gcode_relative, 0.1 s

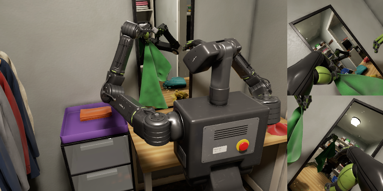R 558 -119 1282, 62 33 -71, 63 32 71, 70, tips 15 4 124, 21 89 125, 4 89 126, -13 90 121, -27 89 109. L 544 116 1386, 56 -33 -76, -66 39 -65, 0, tips 13 -46 124, 21 -51 126, 2 -49 126, -12 -47 122, -28 -49 110. Base. Camera -603 381 1580, 90 -17 -40, -21 -98 -6

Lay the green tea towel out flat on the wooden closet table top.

T1 G91 G1 X0.0 Y0.0 Z0.0 A0.0 B0.0 C0.0 S70.1
